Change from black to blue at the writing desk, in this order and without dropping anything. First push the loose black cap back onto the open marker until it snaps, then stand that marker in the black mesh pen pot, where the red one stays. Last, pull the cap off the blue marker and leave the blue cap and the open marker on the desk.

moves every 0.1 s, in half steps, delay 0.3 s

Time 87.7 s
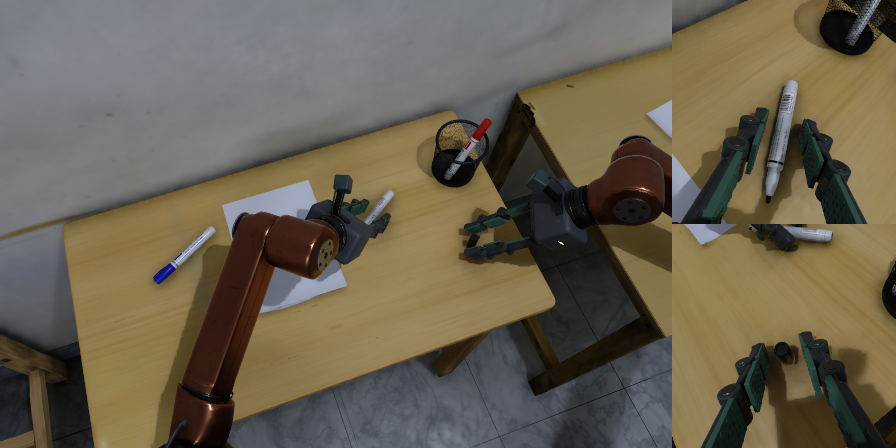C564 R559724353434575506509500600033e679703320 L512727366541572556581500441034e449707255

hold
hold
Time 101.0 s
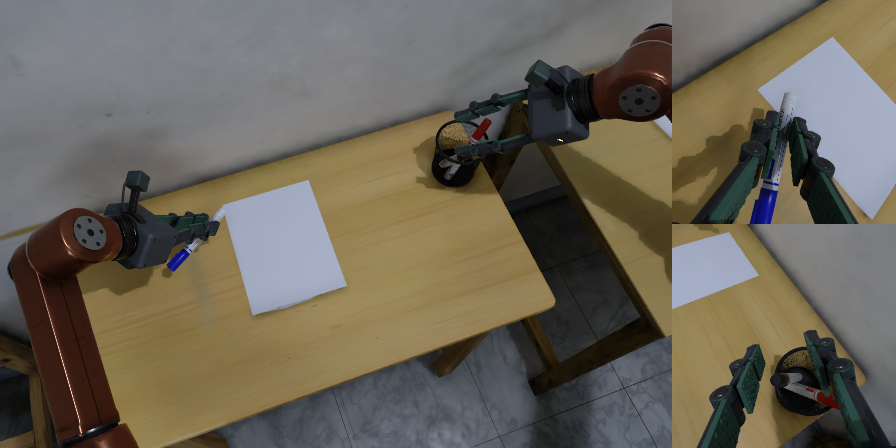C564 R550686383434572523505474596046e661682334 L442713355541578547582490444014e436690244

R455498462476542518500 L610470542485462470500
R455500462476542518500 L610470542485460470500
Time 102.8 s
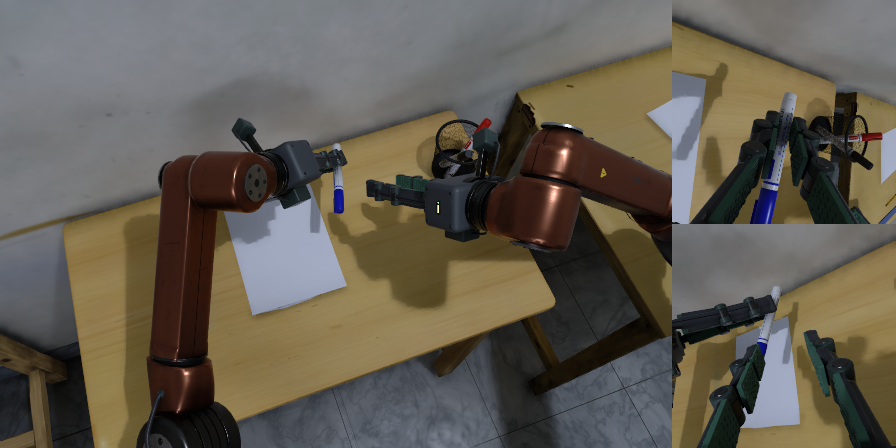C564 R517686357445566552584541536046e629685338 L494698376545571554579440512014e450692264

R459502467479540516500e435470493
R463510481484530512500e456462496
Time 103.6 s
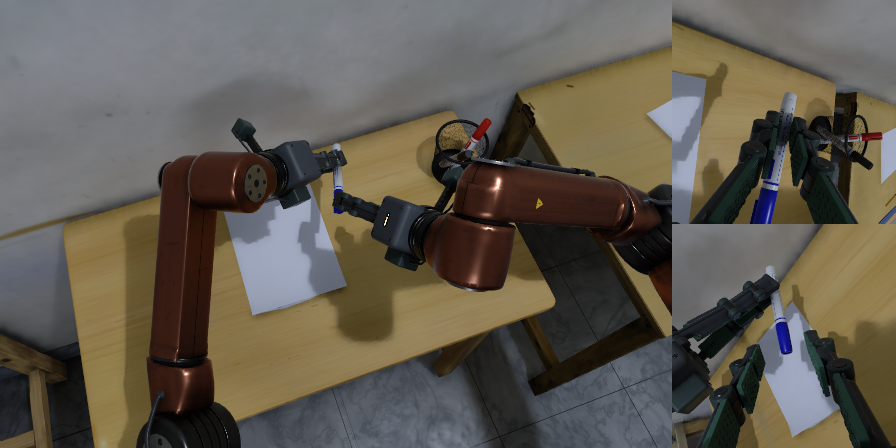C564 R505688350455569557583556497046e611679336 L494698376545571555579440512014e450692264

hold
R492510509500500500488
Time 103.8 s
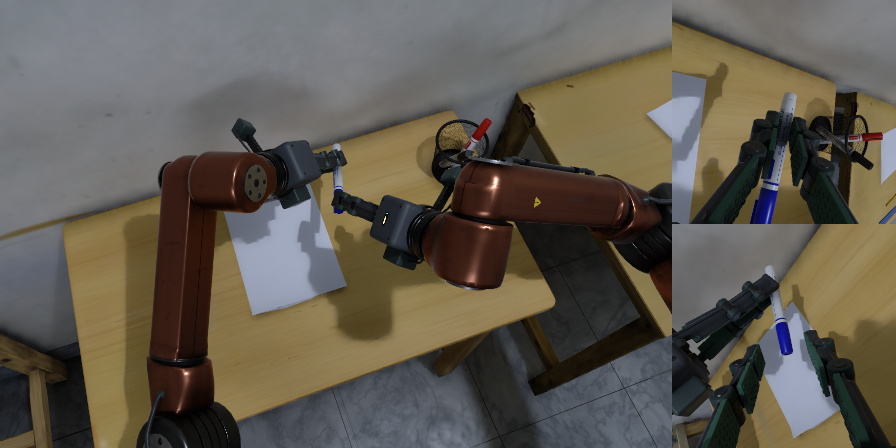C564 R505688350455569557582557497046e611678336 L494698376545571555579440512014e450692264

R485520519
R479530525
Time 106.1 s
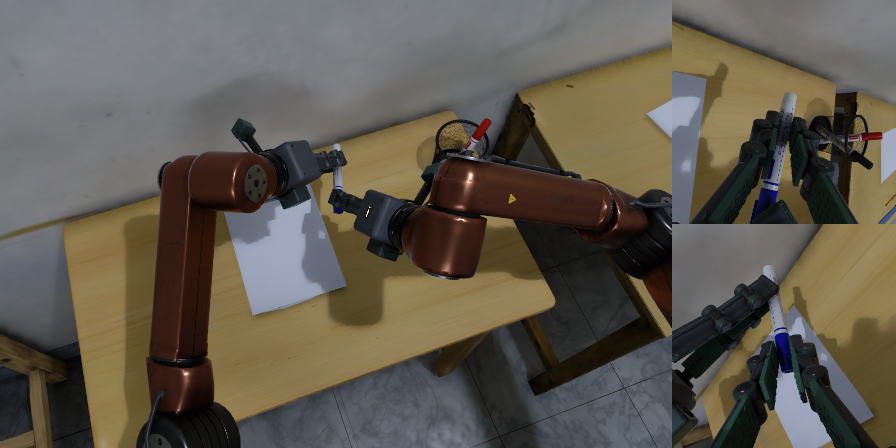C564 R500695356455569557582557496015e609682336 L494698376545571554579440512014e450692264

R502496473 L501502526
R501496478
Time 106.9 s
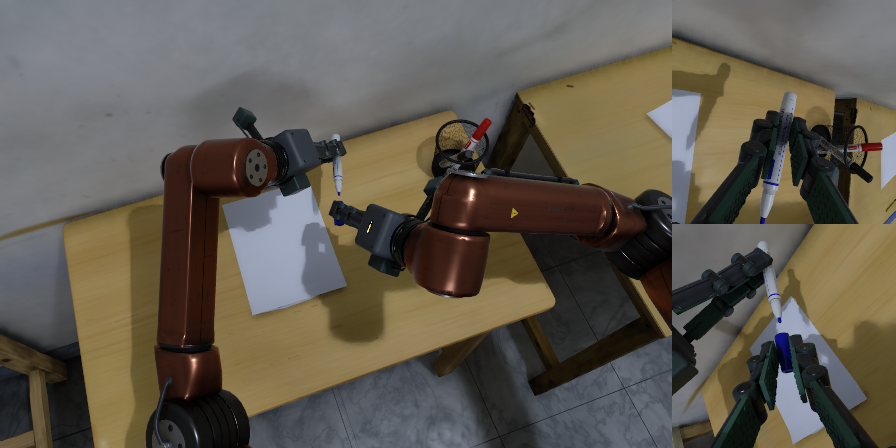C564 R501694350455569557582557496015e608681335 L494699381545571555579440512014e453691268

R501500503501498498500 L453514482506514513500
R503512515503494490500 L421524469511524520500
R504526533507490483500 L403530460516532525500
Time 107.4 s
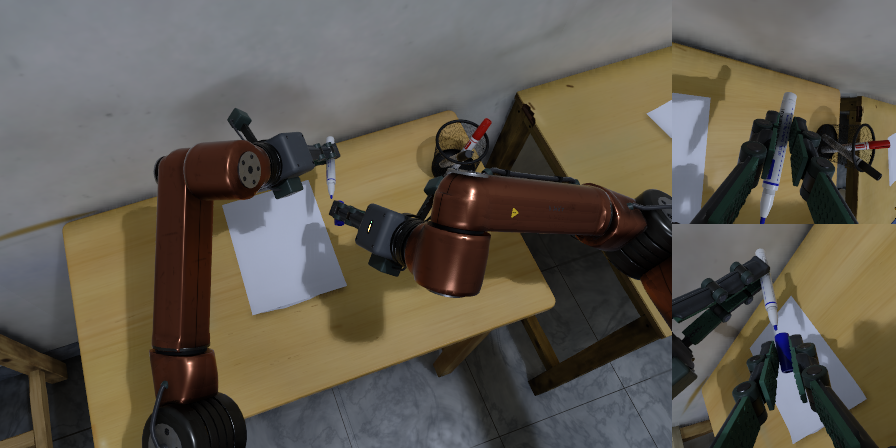C564 R501695351455569557582556496015e608681335 L490700380545571554582443507014e452691267

R508560574518478460500 L386536450516538532500
R509562577518478460500 L387536449516538532500
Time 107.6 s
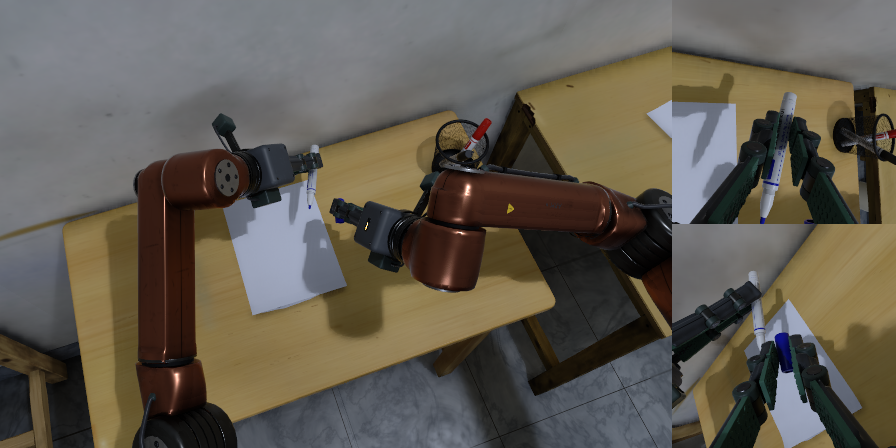C564 R501697353457570557585552500015e608681335 L482703377544572553586449497014e449691264

R511562578518478457500 L389536445516538532500
R510562579518478457500 L390536443516538532500
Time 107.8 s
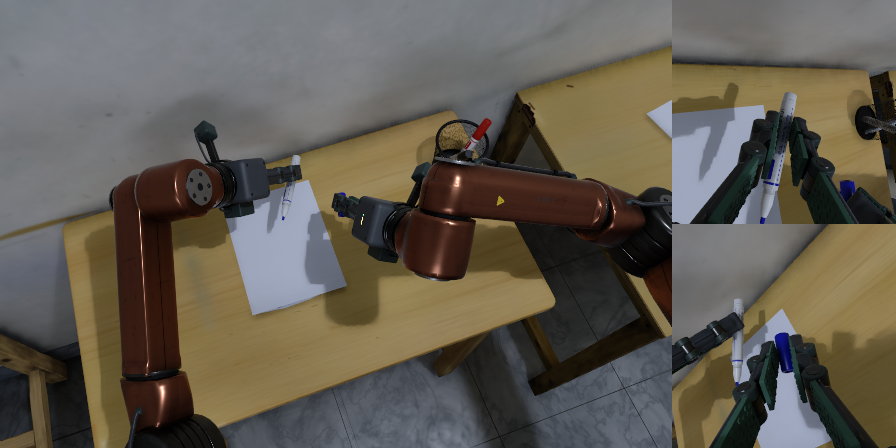C564 R501701359462572558590543506015e609680336 L473706373544573552589457486014e446692260

R508562578518476457500 L390536439516538532500e474504453
R508562574517478462500 L393534438517540531500
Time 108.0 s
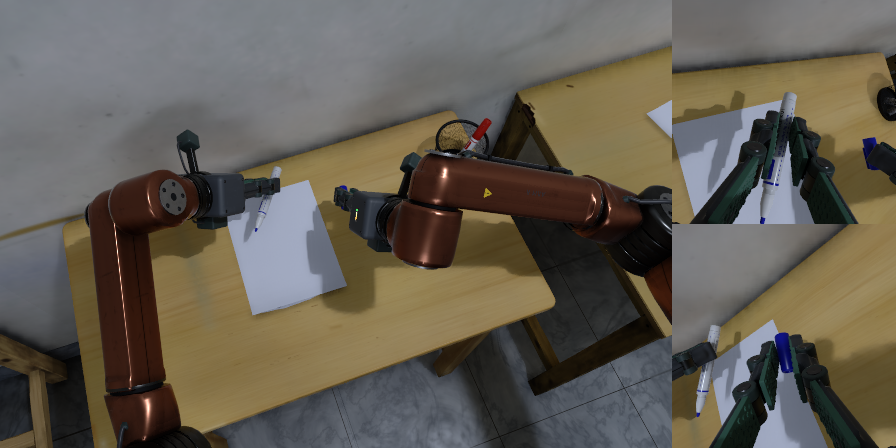C564 R502706365466573560594532514015e609679336 L464709369543575551590465475014e443692256

R508564558515482470500 L394536436517538531500
R506566538509488480500 L401538439515536530500
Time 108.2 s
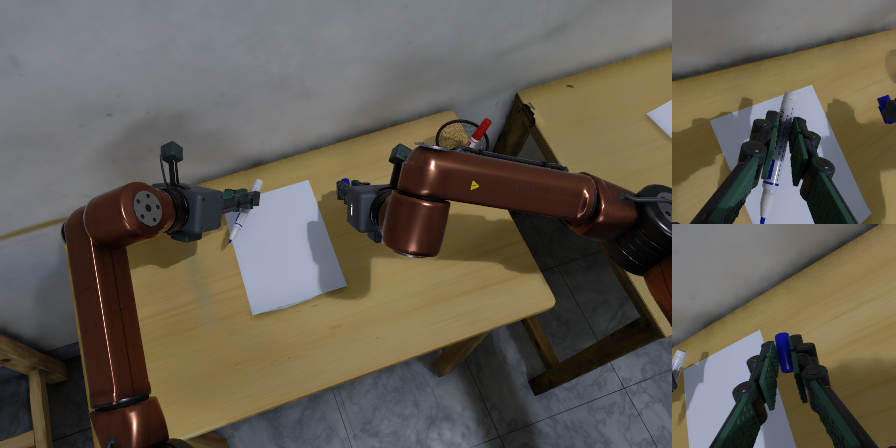C564 R503711371472574561596519521015e608678336 L455712365542576550590475464014e441691252

R504558521506494490500 L420546451511528525500
R502544508 L444552465508520518500
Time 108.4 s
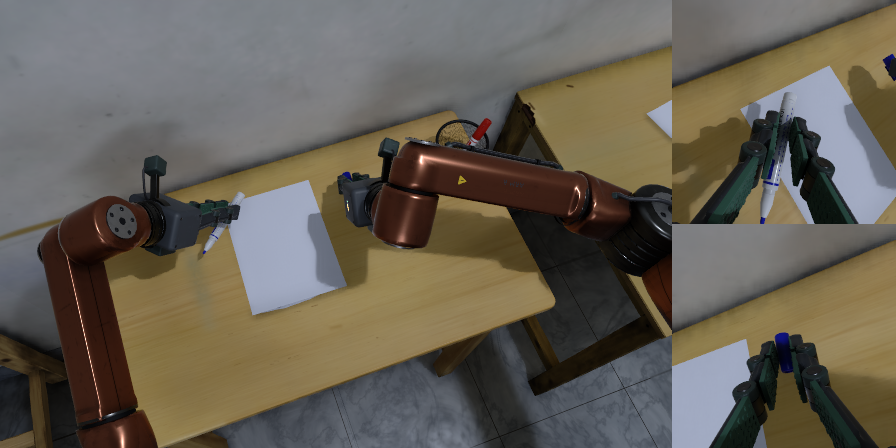C564 R503716378476574563596508528015e606678335 L446715360541577549587484453014e439692248

R502524504 L470550480
L487540490501506505500
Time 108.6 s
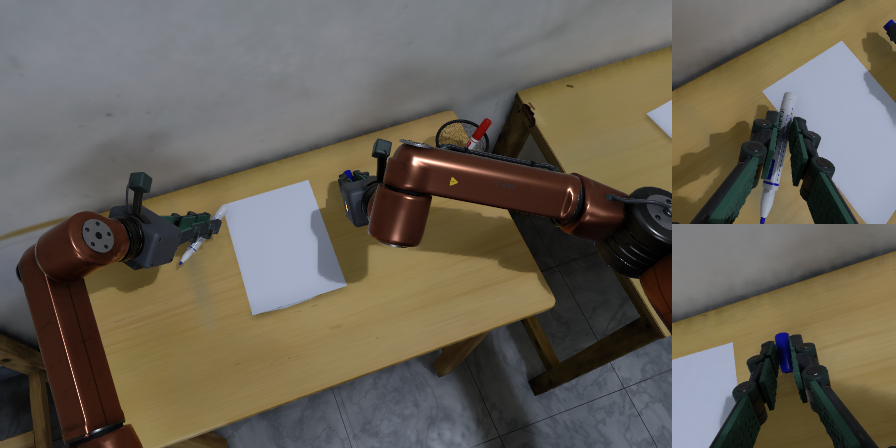C564 R504722380478574564595501531015e606678335 L438718355539578549583493444014e437692244

L498524496
R500504500498500499500
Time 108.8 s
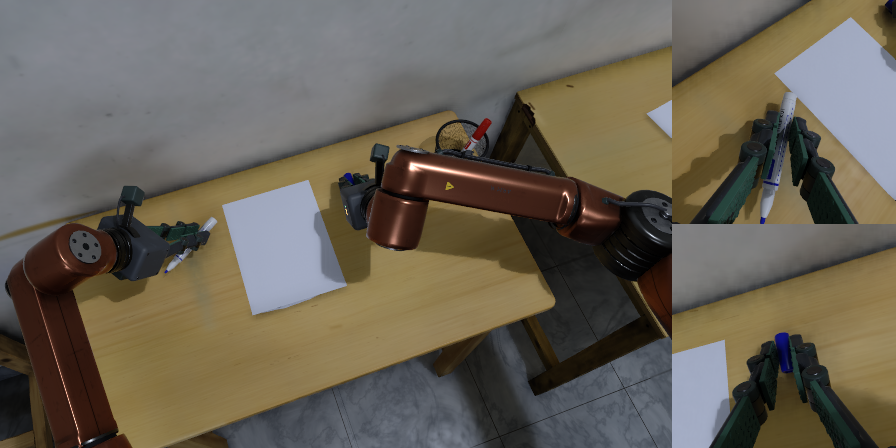C564 R504725381478573565595500531015e605680335 L433722352538579548580498440014e436693242

hold
L500500500
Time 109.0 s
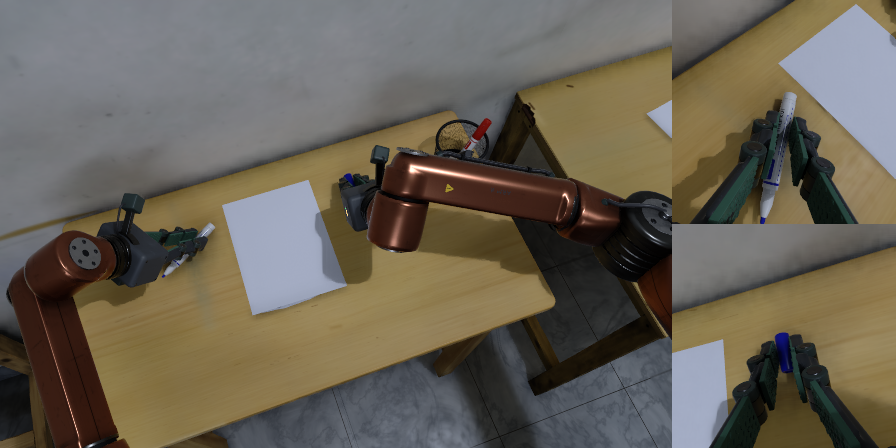C564 R504726381478573565595500531015e606681334 L432725352538579548579500439014e435694241

hold
hold
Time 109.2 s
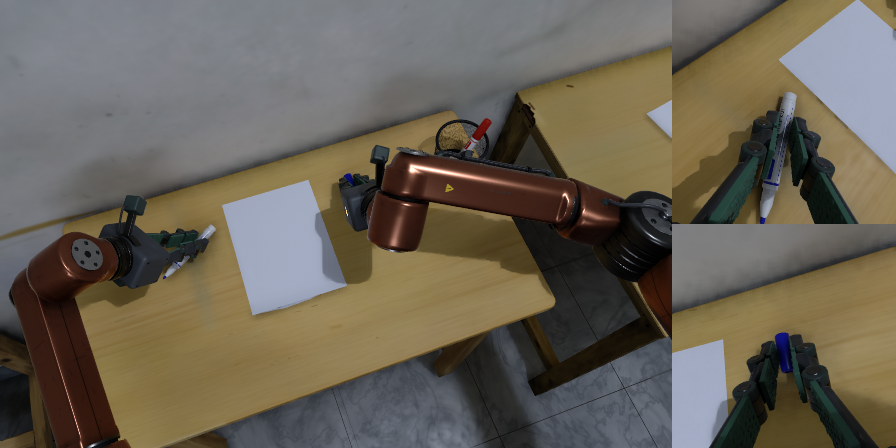C564 R504726381478573565595500531015e606681334 L433726352538579548579500438014e436695240

hold
R501504498500500500521 L500500500500500500522
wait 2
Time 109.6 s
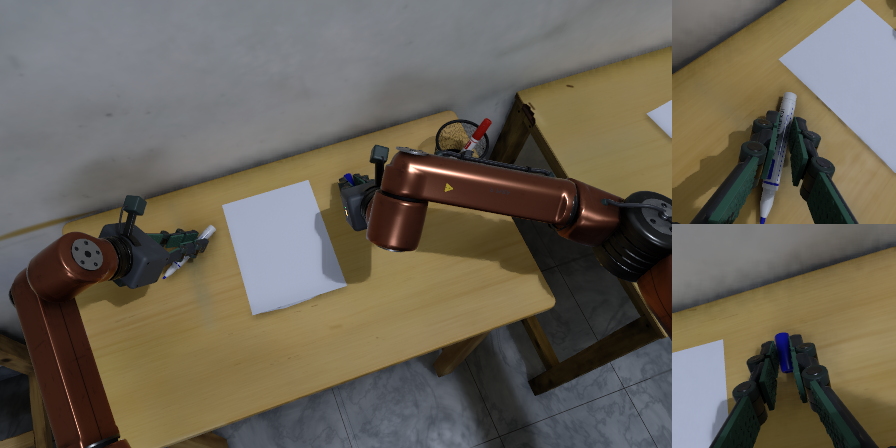C564 R504726381479573565595500531015e605681334 L432726352538579548579500438014e436695241

hold
hold
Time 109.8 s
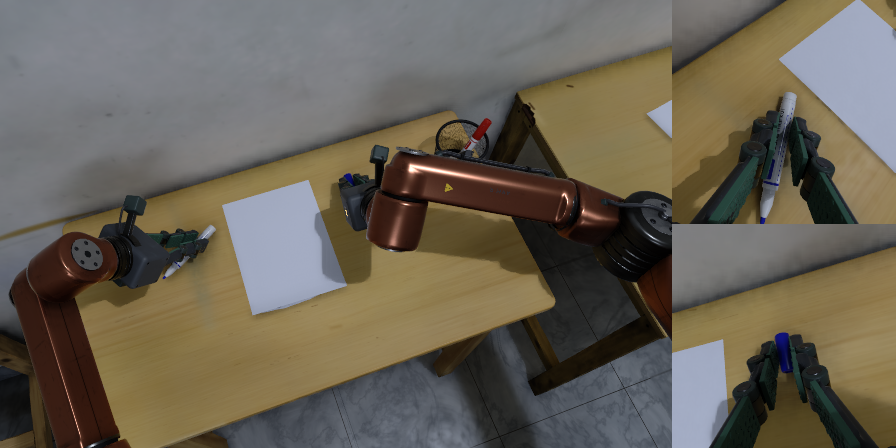C564 R504726381479573565595500531016e605681334 L432726352538579548579500438015e436695241

hold
R500494500 L501494498
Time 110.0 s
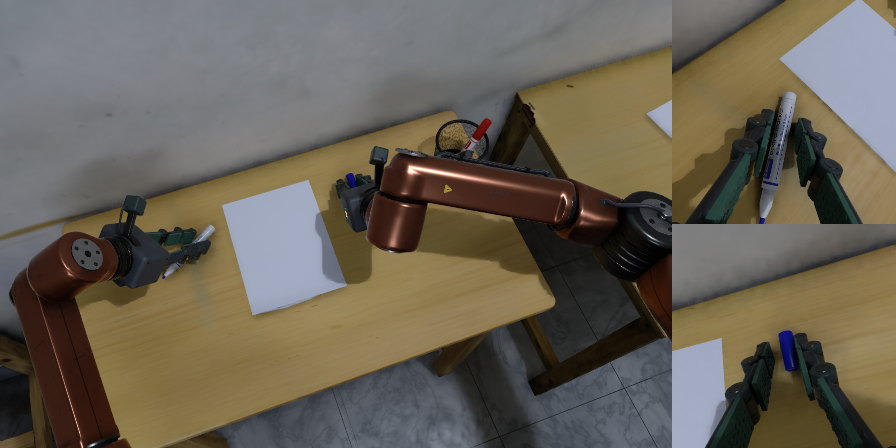C564 R504727381479573565595500531029e605681334 L432727352538579548579500438029e436695241

R502474497 L499476497
R503446495500500500524 L497452494500500500524
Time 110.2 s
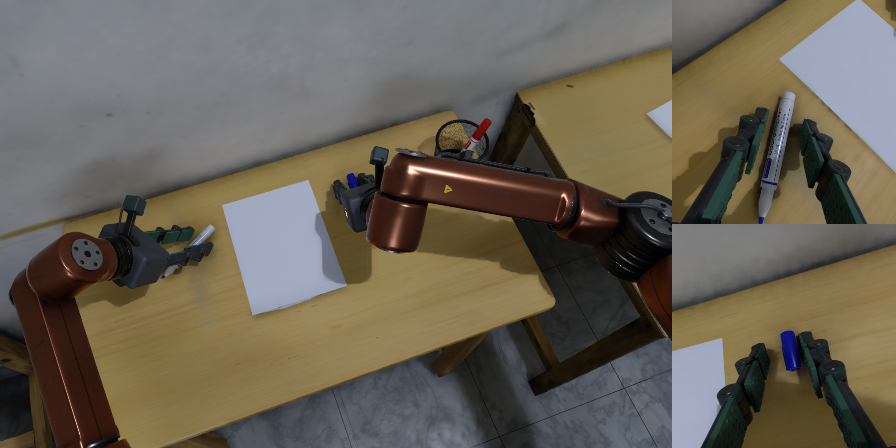C564 R504726381479573565595500531036e605681334 L432726352538579548579500438036e436695241

R508416493 L492424491
R513394494 L487406486
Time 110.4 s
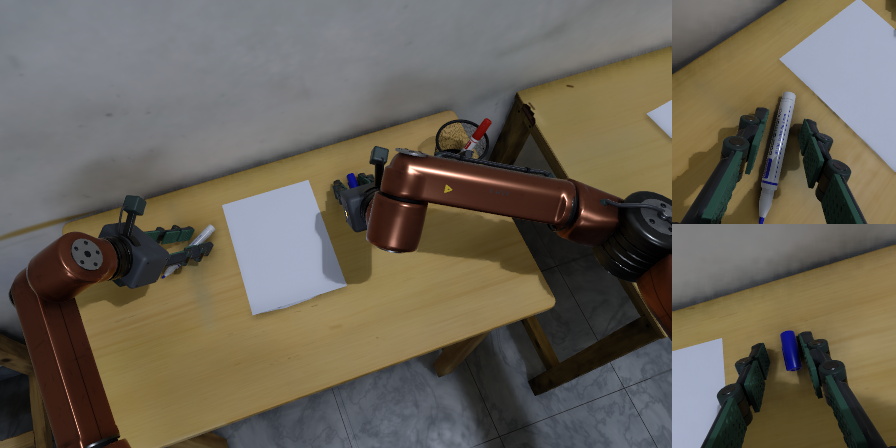C564 R504726381479573565595500531036e605681334 L432726352538579548579500438036e436695241

R517384494 L480390482
R520382498 L475382476
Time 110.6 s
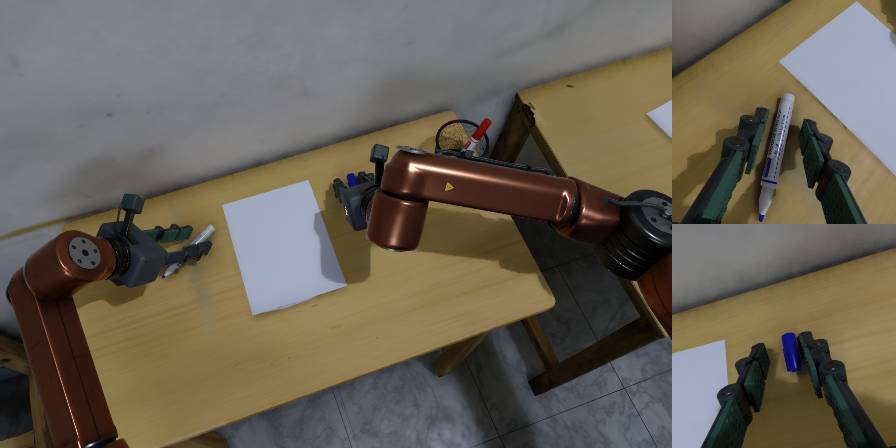C564 R504723381478573565595500532036e606680335 L432724352538579548579500438037e435694241

R520400498 L471382474
R516422500 L473390475
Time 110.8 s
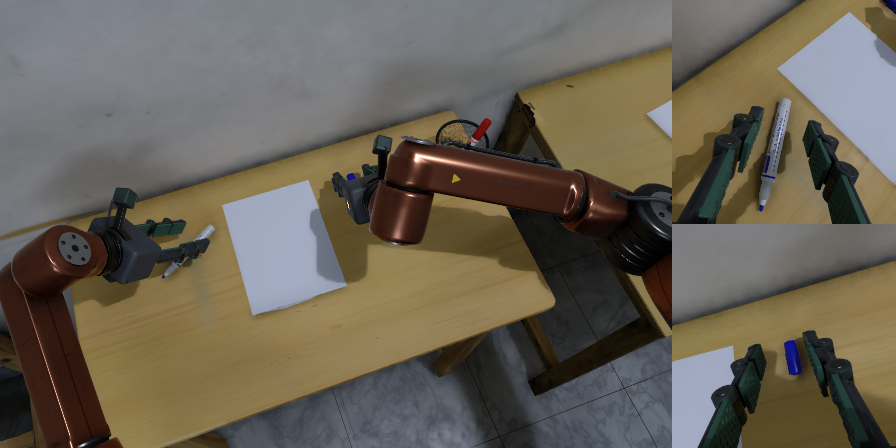C564 R505716380478573565595500532048e606676335 L431717351538579548579500438050e434690241

R510452499 L479410481
R506476501 L483432486
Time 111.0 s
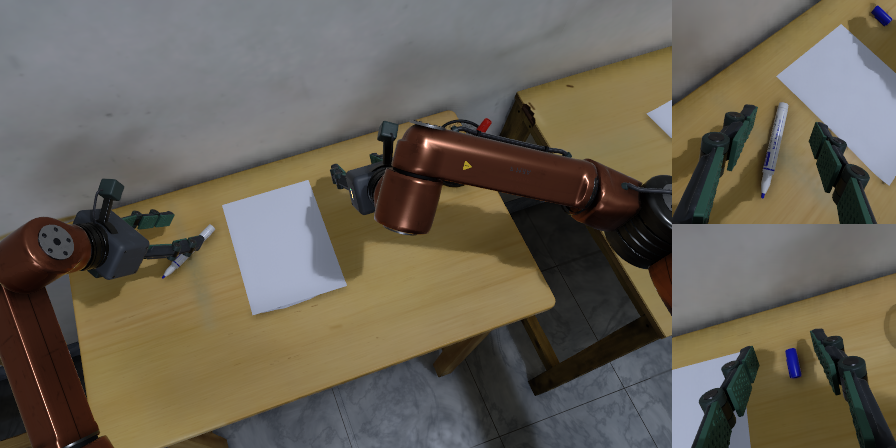C564 R506706380478573565595500532060e607671336 L429708349538579548579500438060e433685241

L492458491
hold
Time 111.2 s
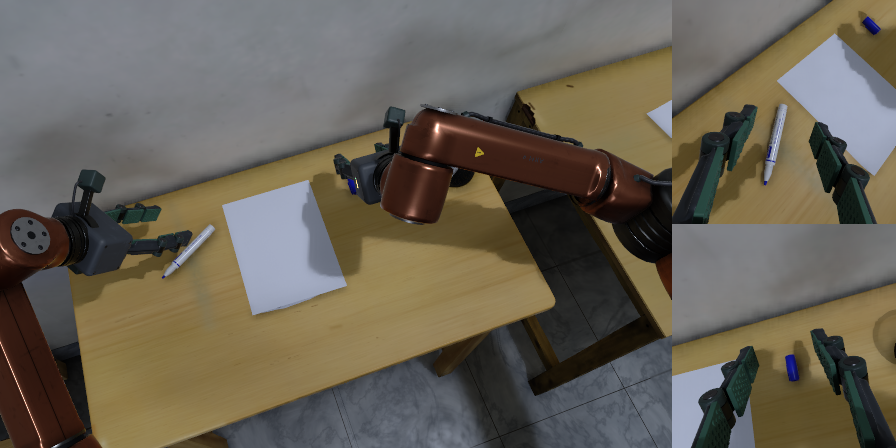C564 R508699380478573565595500532060e608667336 L427699347538579548579500438060e433680241

L499492497
hold
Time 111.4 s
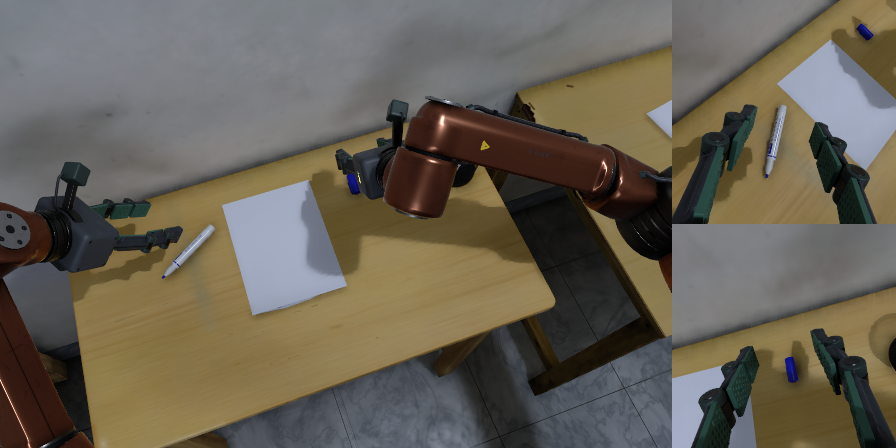C564 R508696380478573565595500532060e608665336 L425693346538579548579500438060e433676242

hold
hold
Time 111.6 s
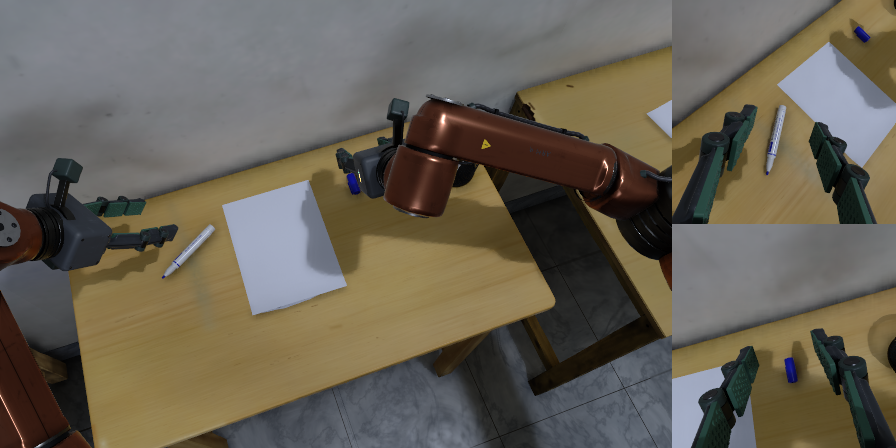C564 R508696380479573565595500532060e608665336 L425690345538579548579500438060e433675242

hold
hold
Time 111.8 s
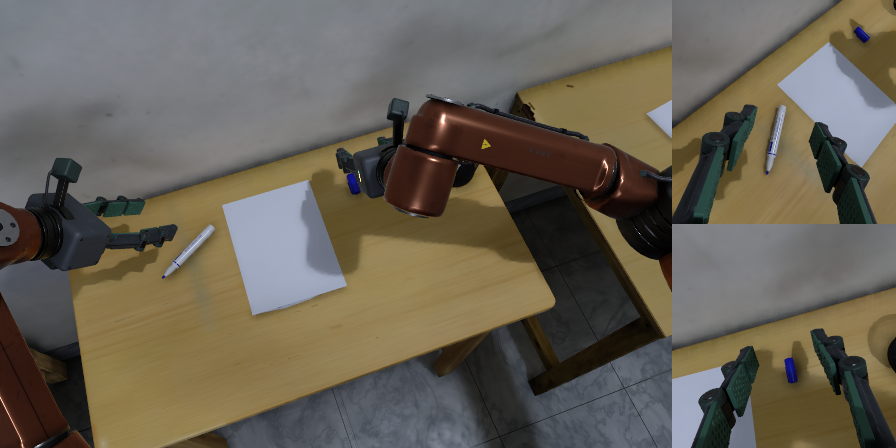C564 R508696380479573565595500531060e608665336 L425690345538579548579500438060e433675242

hold
hold
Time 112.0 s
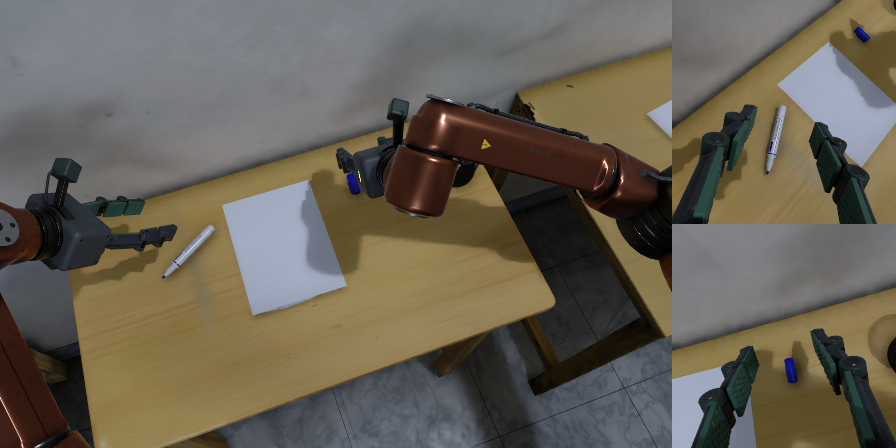C564 R508696380479573565595500531060e608665336 L425690345538579548579500438060e433675242

hold
hold
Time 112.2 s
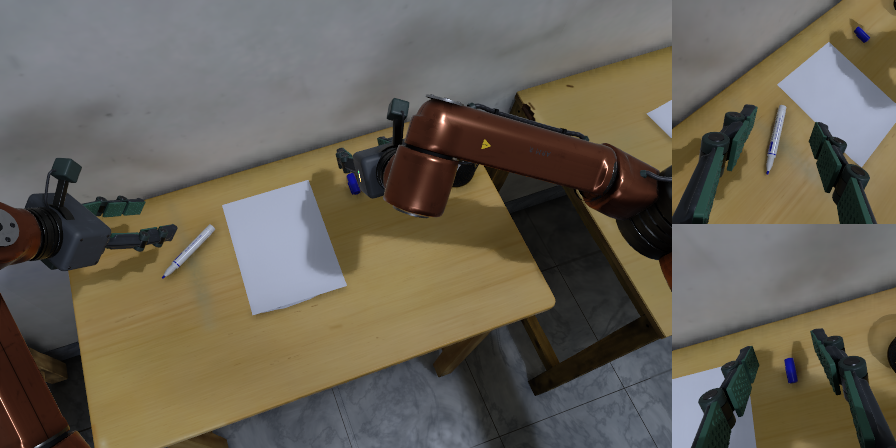C564 R508696380479573565595500531060e608665336 L425690345538579548579500438060e433675242

hold
hold
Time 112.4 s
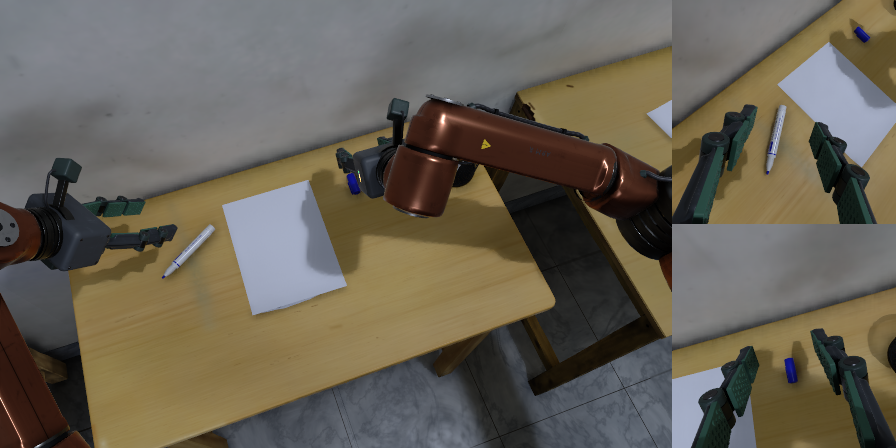C564 R508696380479573565595500531060e608665336 L425690345538579548579500438060e433675242

done
